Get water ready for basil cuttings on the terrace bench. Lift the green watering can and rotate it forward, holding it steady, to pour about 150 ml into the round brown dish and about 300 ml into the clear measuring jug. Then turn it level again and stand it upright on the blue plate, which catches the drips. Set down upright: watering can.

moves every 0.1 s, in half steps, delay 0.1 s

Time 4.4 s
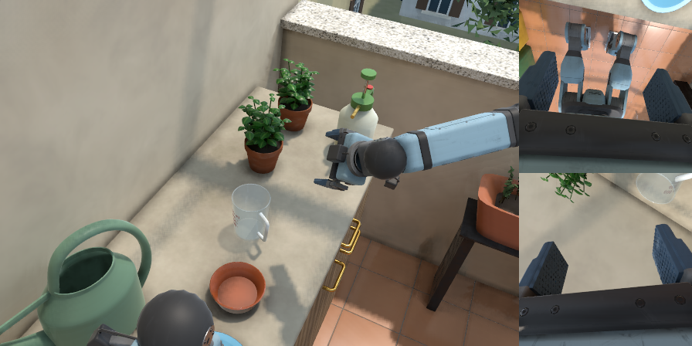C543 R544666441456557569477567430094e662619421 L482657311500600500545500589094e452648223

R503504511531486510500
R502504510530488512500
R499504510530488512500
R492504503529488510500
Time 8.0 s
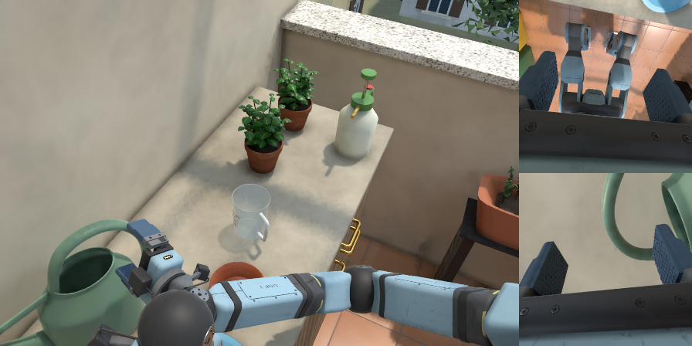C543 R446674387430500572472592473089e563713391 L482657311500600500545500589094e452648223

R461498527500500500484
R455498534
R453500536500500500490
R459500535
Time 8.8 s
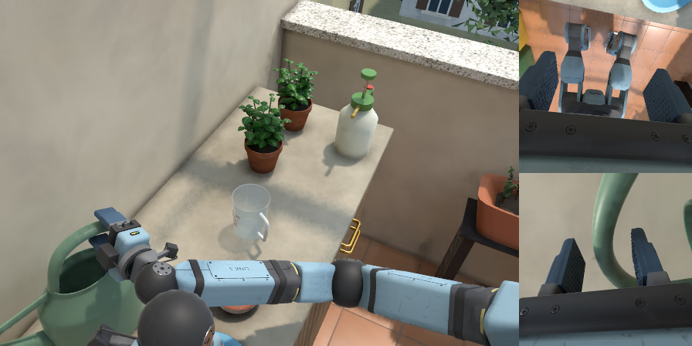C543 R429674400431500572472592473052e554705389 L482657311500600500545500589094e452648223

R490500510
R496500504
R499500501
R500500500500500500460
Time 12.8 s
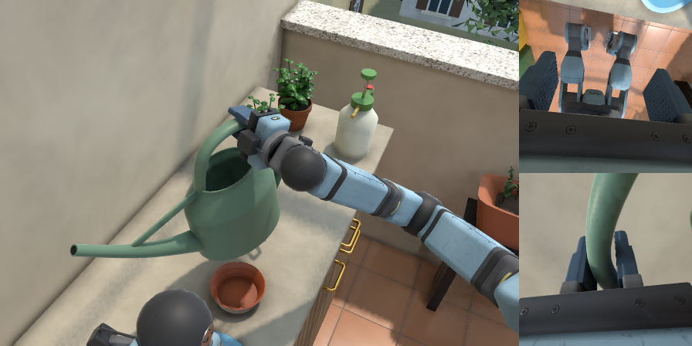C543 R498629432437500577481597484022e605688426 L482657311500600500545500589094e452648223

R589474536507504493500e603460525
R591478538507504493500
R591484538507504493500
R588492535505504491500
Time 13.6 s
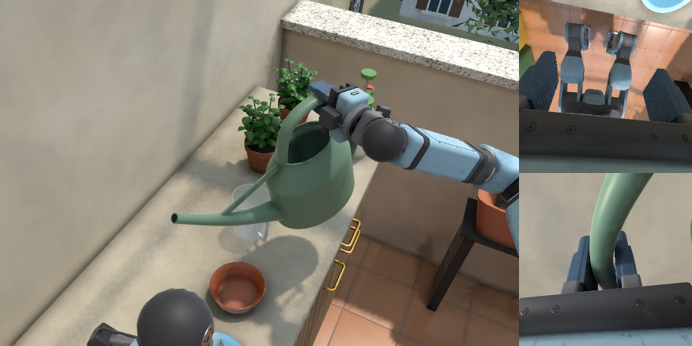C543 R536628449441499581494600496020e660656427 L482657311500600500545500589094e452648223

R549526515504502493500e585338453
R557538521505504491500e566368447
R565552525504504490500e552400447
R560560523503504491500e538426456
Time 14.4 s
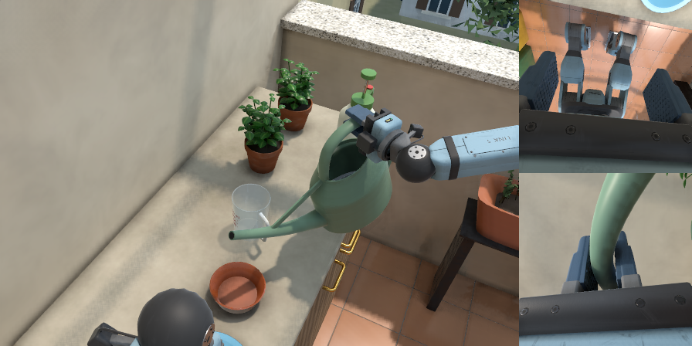C543 R558650458443499582502600503020e680620411 L482657311500600500545500589094e452648223

R523524508501502496500
R516514504
R510508501
hold
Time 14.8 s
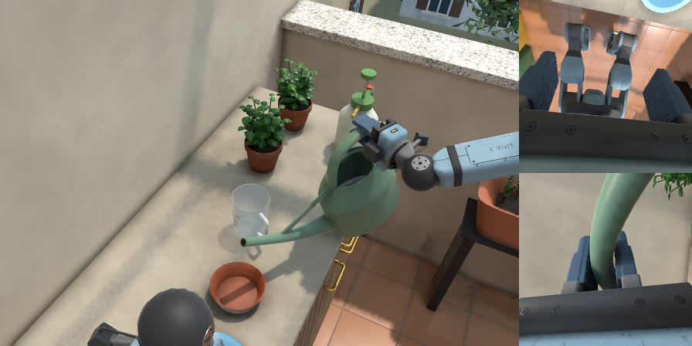C543 R562656460444499583504600504020e681619410 L482657311500600500545500589094e452648223

R503496497
R501494496500500497500
R500494497
hold
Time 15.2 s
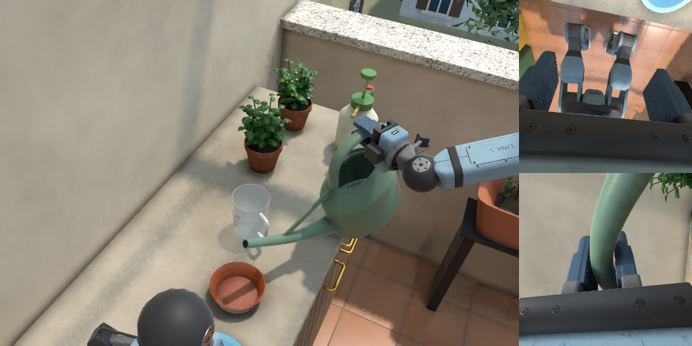C543 R562657460444501583505600503020e681619409 L482657311500600500545500589094e452648223

R500494497503500500500
hold
R500494497500500497500
R498494496501500496500
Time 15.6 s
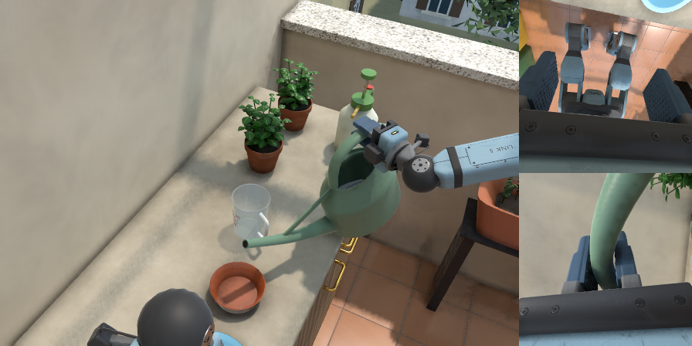C543 R562657460444500583505600504020e681619410 L482657311500600500545500589094e452648223

R494492492504500496500
R490492490505500494500
R488494489505500491500
R487494485507498490500
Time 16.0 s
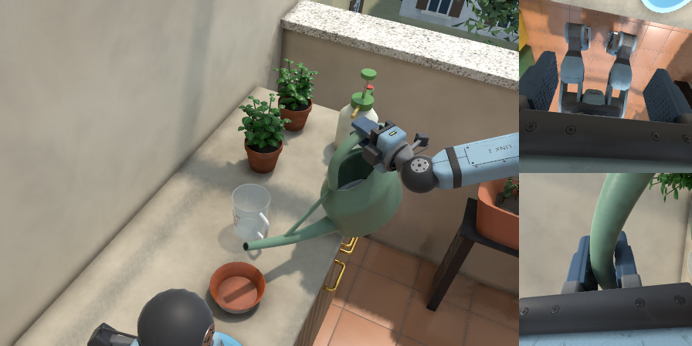C543 R561656459444500583509599506020e679620411 L482657311500600500545500589094e452648223

R485494484508498491500
R485494486507500493500
R485496489505500491500
R487496488505498491500
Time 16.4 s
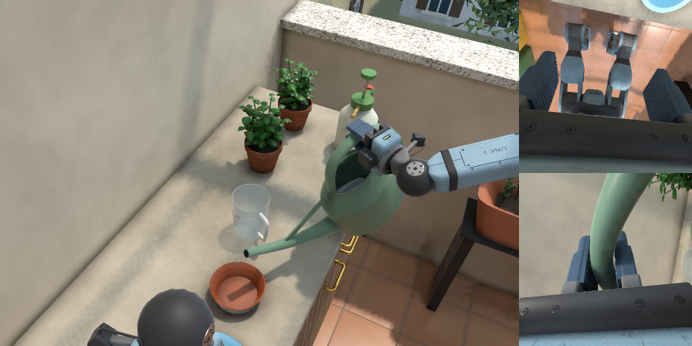C543 R558657456444500583516598511020e677622413 L482657311500600500545500589094e452648223

R487494488507498493500
R488494489507500493500
R488496489505500491500
R488498489504500490500
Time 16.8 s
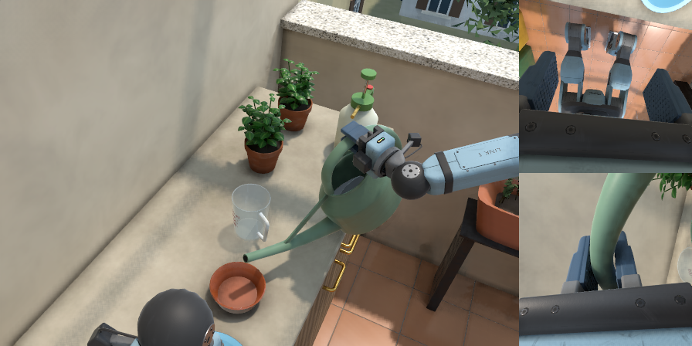C543 R555657454443499582520597515020e675624415 L482657311500600500545500589094e452648223

R488494489505500491500
R490494490507500493500
R493494493505500494500
R494494495504498493500
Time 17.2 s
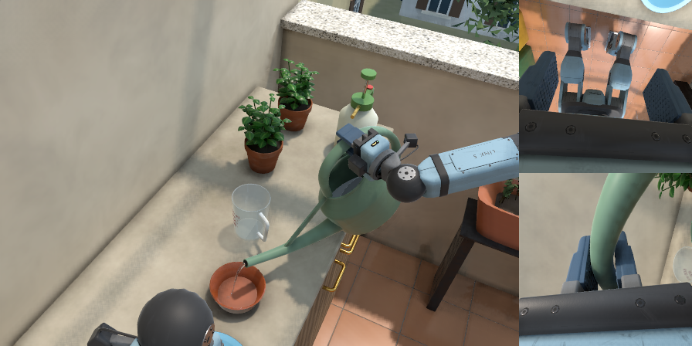C543 R552657452443500582524596517020e674627417 L482657311500600500545500589094e452648223

hold
hold
R503494497504502496500
hold
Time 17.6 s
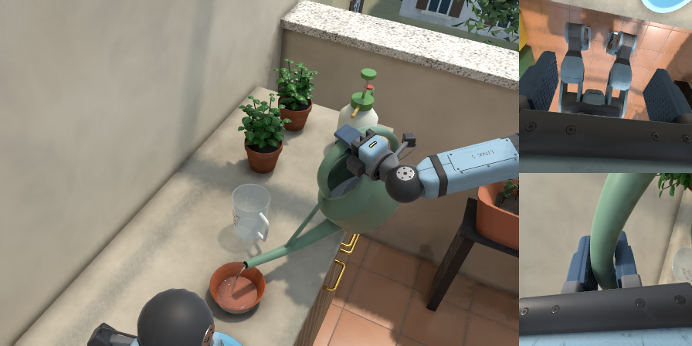C543 R552657452443500582525595518020e674627417 L482657311500600500545500589094e452648223

R500496497
hold
hold
hold
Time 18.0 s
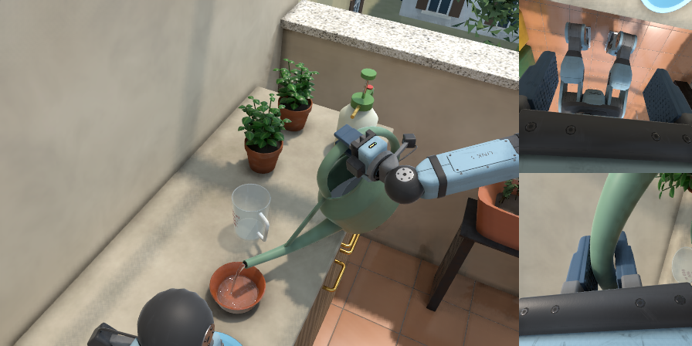C543 R552657452443500582525595518020e673627417 L482657311500600500545500589094e452648223

hold
hold
hold
hold
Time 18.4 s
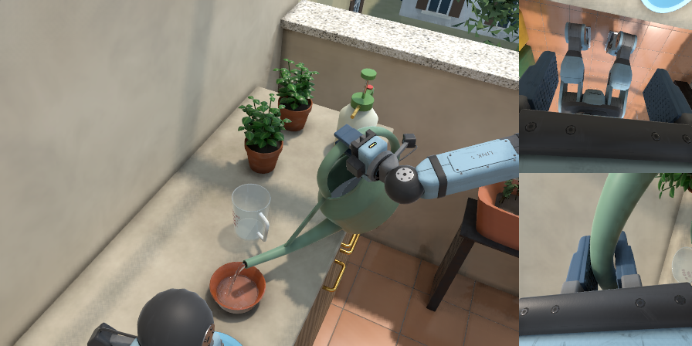C543 R552657452443500582525595518020e673627417 L482657311500600500545500589094e452648223

hold
hold
hold
hold
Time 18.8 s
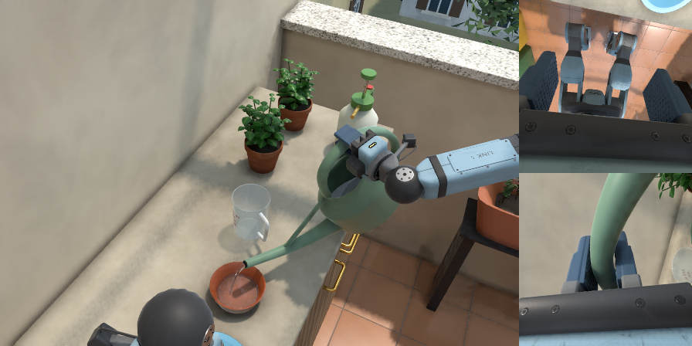C543 R552657452443499582525595518020e673627417 L482657311500600500545500589094e452648223

hold
hold
hold
hold
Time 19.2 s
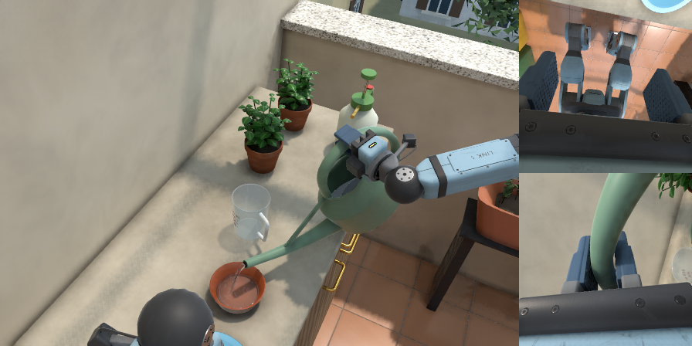C543 R552657452443499582525595518020e673627417 L482657311500600500545500589094e452648223

hold
hold
hold
hold
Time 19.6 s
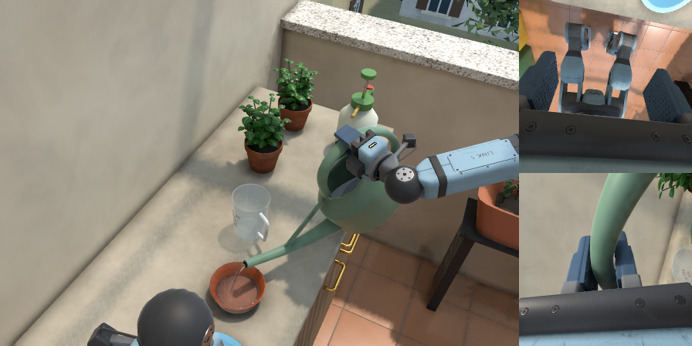C543 R552657452443499582525595518020e673627417 L482657311500600500545500589094e452648223

hold
hold
hold
hold
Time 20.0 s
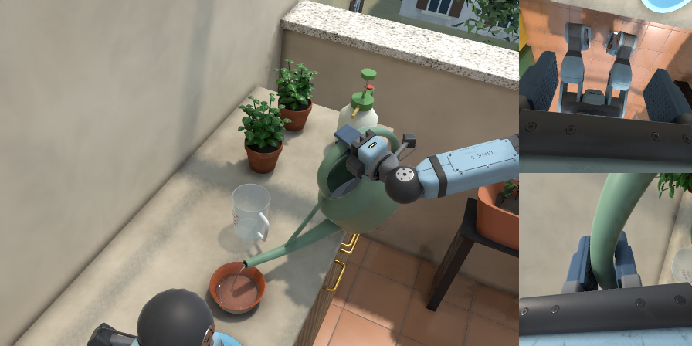C543 R552657452443499582525595518020e673627417 L482657311500600500545500589094e452648223

hold
hold
hold
hold
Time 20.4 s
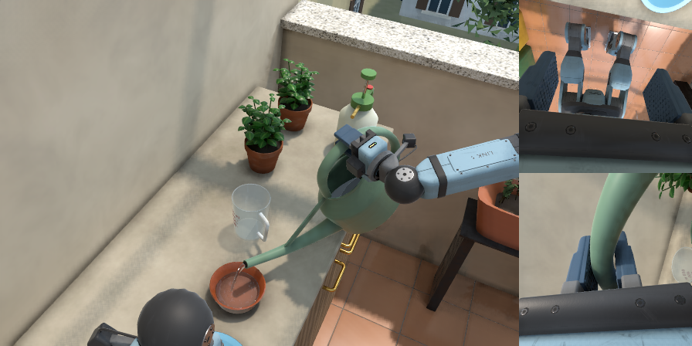C543 R552657452443500582525595518020e673627417 L482657311500600500545500589094e452648223

hold
hold
hold
hold
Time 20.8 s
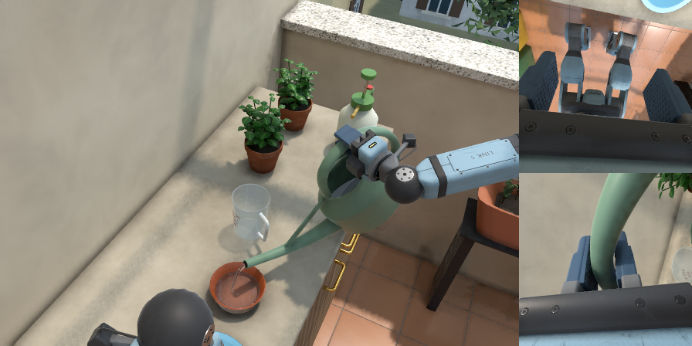C543 R552657452443499582525595518020e673627417 L482657311500600500545500589094e452648223

hold
R503494500
R507494501501500499500
R510494504500500500500
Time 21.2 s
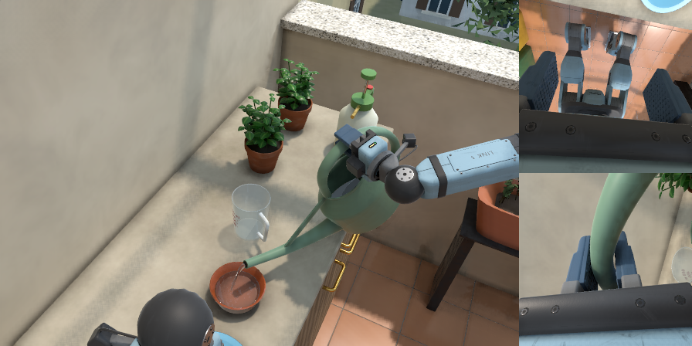C543 R552657452443499582525595518020e674627417 L482657311500600500545500589094e452648223

R512494505497500503500
R517494508496500504500
R520494511496500504500
R523492513496500507500
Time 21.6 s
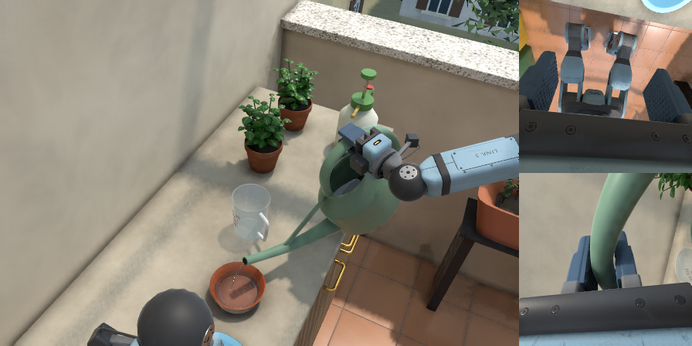C543 R555657454443500582520597514020e676623414 L482657311500600500545500589094e452648223

R526494513495500509500
R526494513495500509500
R522494512495502506500
R519494509496502504500
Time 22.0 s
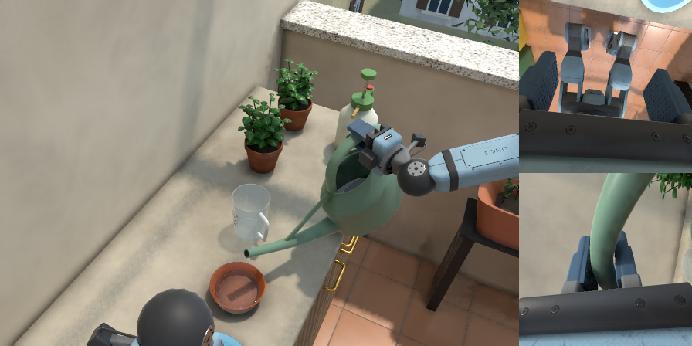C543 R560657458443499582511599509020e679620411 L482657311500600500545500589094e452648223

R514496505496500504500
R510494504497500503500
R506494503499500501500
R503494500500500500500
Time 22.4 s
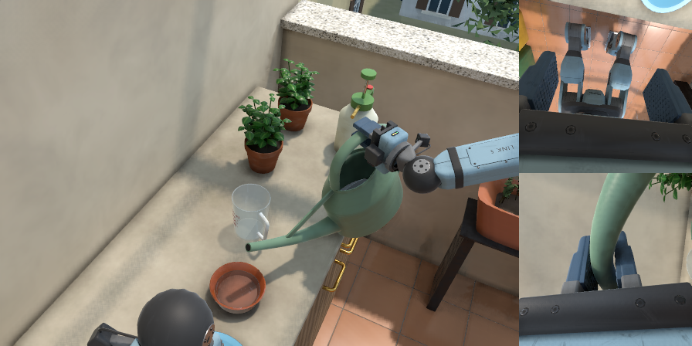C543 R563657460443500582507600505020e681618409 L482657311500600500545500589094e452648223

hold
R501496499500500500500
hold
R500494497500500500500
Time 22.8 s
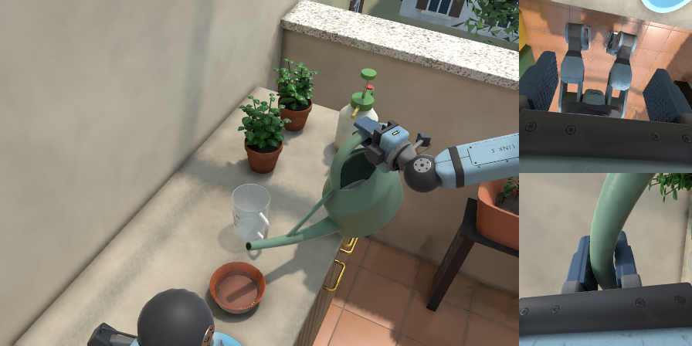C543 R563657460443499582506600505020e681619409 L482657311500600500545500589094e452648223

R500494497
hold
hold
R501494499500500500500
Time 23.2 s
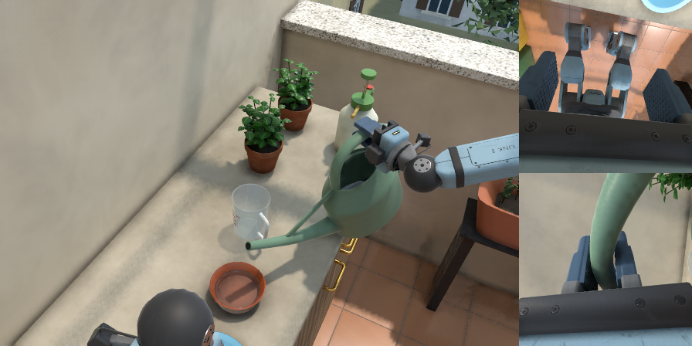C543 R563657460443499582506600505020e681618409 L482657311500600500545500589094e452648223

hold
R501490499
R504484498501502499500
R507472501501506499500
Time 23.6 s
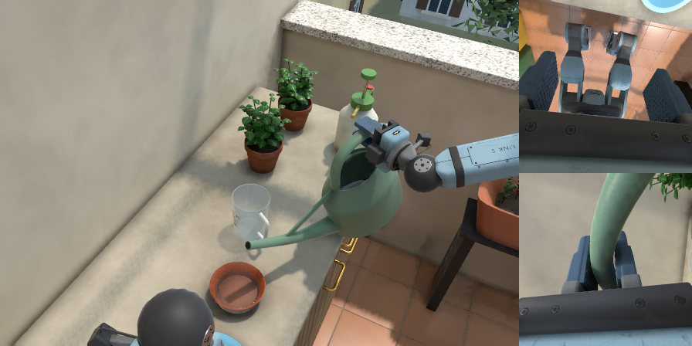C543 R563656460443500582506600504020e681618409 L482657311500600500545500589094e452648223

R513460504503508500500
R519452506503512500500
R524446509503516500500
R530446512504520498500e504470481
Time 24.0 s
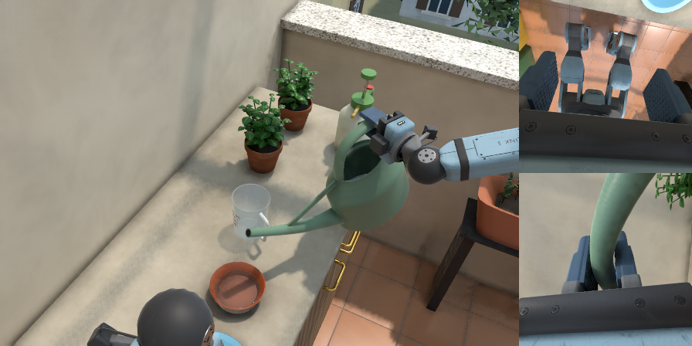C543 R567648461450500587507600505020e683613405 L482657311500600500545500589094e452648223

R535450516504524498500e501470484
R539464517501528499500
R540482518501530499500
R540500518501528499500
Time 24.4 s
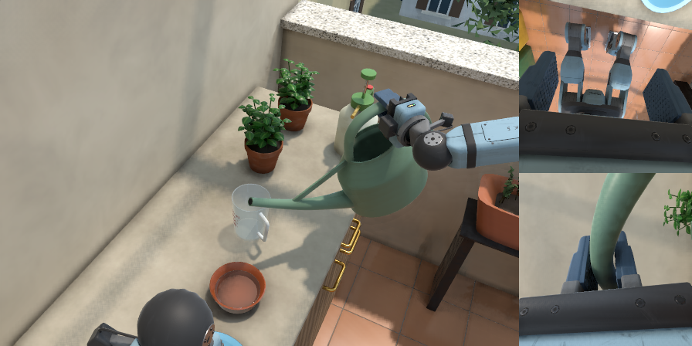C543 R575640465468499595509599504020e682609403 L482657311500600500545500589094e452648223

R539510517501526499500
R532516513501522499500
R524518509500518500500
R517518505500512500500
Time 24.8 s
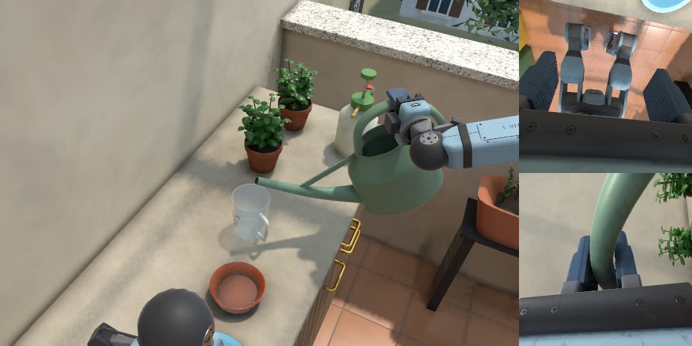C543 R582644469486498599511599504020e681610406 L482657311500600500545500589094e452648223

R511514502499508499500
R508506500
hold
hold
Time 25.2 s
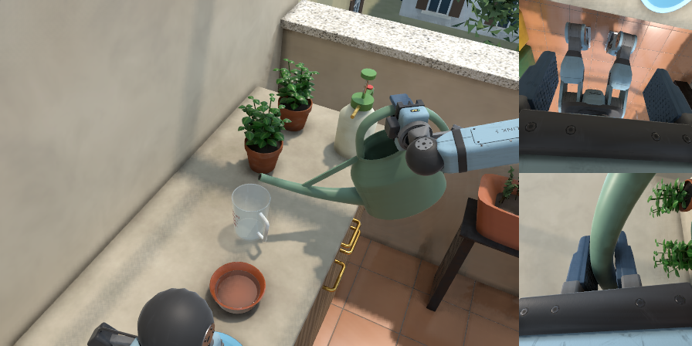C543 R585647470491499600511599502020e680611406 L482657311500600500545500589094e452648223

hold
R499494499
hold
hold
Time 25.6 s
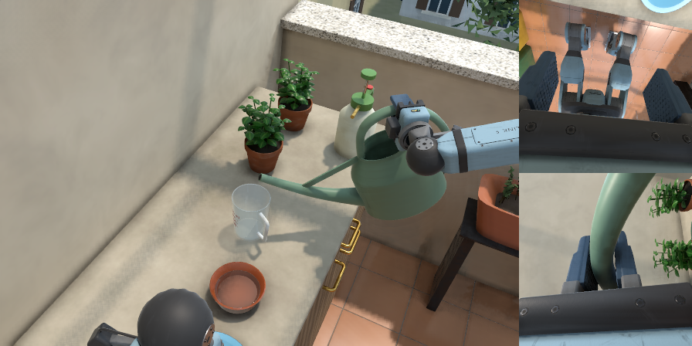C543 R585647470491499600511599502020e680611406 L482657311500600500545500589094e452648223

R501494496
hold
R500492497
hold
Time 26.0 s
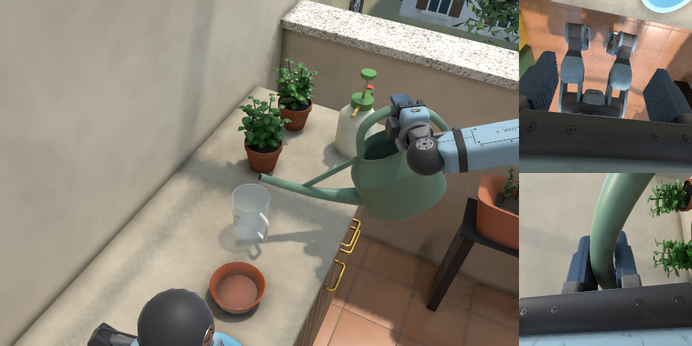C543 R585647470491499600511599502020e680611406 L482657311500600500545500589094e452648223

hold
R497492497500502497500
R493488496500502494500
R488484495501500493500
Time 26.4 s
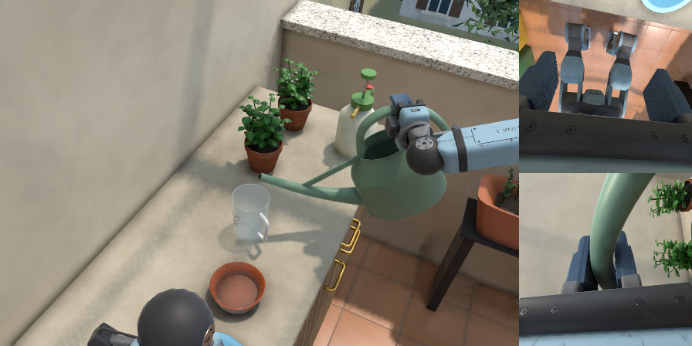C543 R584646470492499600512599502020e680611407 L482657311500600500545500589094e452648223

R484480496501498493500
R481476496501498490500
R479474497502500489500
R479476497502500489500
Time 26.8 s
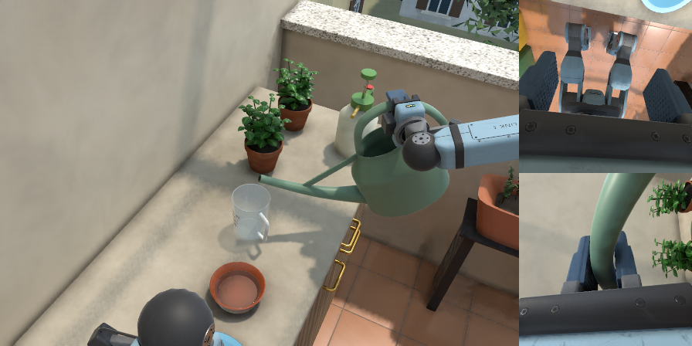C543 R581643470492499600519598502020e678612409 L482657311500600500545500589094e452648223

R480478495501500490500
R483482495501500490500
R484484496503500491500
R484484496503498491500
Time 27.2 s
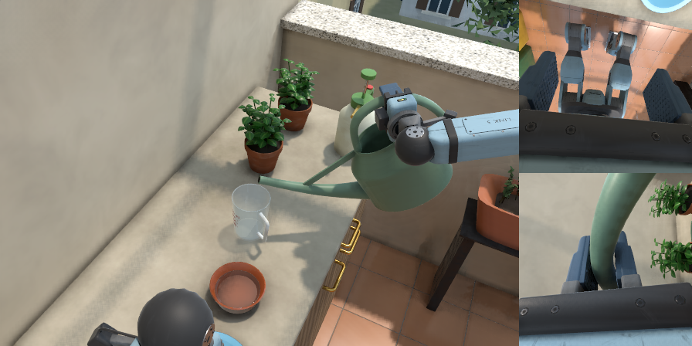C543 R576639469492499600525597503020e676614411 L482657311500600500545500589094e452648223

R484484496500498492500
R484484496501500490500
R484482496501500490500
R484484496501500490500e489498506
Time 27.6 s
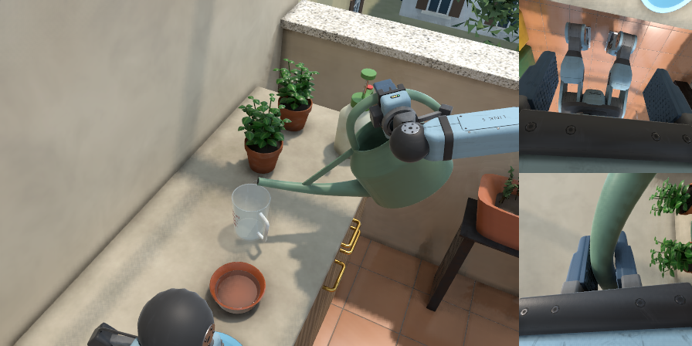C543 R573637469492499600530595503020e674615413 L482657311500600500545500589094e452648223

R484484496501500490500e489498506
R486486498501500490500e489500506
R489486498501500490500
R493488496
